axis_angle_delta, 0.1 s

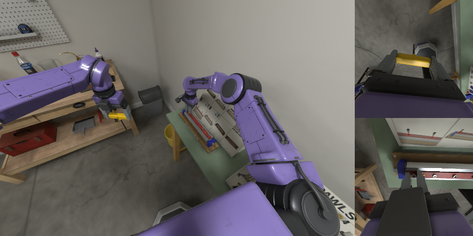R 640 -300 88, 0 0 -100, -93 -36 0, 18. L 547 93 287, 0 1 -100, -43 -90 -1, 83. Base. Camera 123 -27 691, 61 -22 -76, -35 -94 0

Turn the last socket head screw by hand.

right position: -0.1 0.0 0.0; rotation: 0.00 0.00 1.00 34.2
left position: 0.0 0.0 0.0; gripper: 7.3
base: 0.0 0.0 0.0
